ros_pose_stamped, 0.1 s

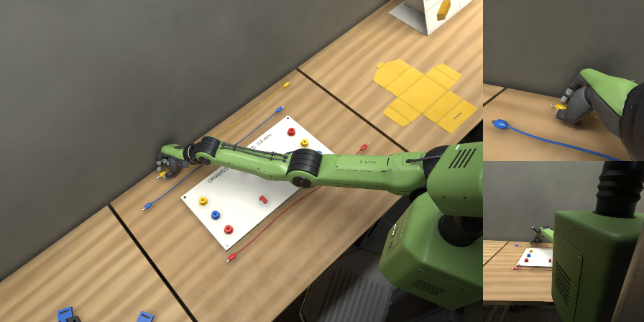R 817 -8 15, 32 50 -81, 90 -42 10, 8, tips 17 30 124, 15 63 125, 7 43 73, -10 40 66. Base. Camera 259 397 1104, 27 -43 -86, -90 -43 -6
pose: {position: {x: 0.8171, y: -0.0085, z: 0.0153}, orientation: {x: -0.792, y: -0.526, z: -0.285, w: 0.124}}
gripper: {position: 0.0080}
thumb: {thumb_x: 0.0167, thumb_y: 0.0297, thumb_z: 0.1241}
index: {index_x: 0.0152, index_y: 0.0631, index_z: 0.1252}
middle: {middle_x: 0.0066, middle_y: 0.0425, middle_z: 0.0731}
ring: {ring_x: -0.0099, ring_y: 0.0403, ring_z: 0.0665}
base: {forward: 0.0000, left: 0.0000, turn_left: 0.000}

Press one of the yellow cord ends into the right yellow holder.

pose: {position: {x: 0.8219, y: -0.0253, z: 0.0187}, orientation: {x: -0.796, y: -0.519, z: -0.289, w: 0.116}}
gripper: {position: 0.0257}
thumb: {thumb_x: 0.0032, thumb_y: 0.0284, thumb_z: 0.1232}
index: {index_x: 0.0100, index_y: 0.0879, index_z: 0.1246}
middle: {middle_x: 0.0047, middle_y: 0.0516, middle_z: 0.0820}
ring: {ring_x: -0.0099, ring_y: 0.0403, ring_z: 0.0666}
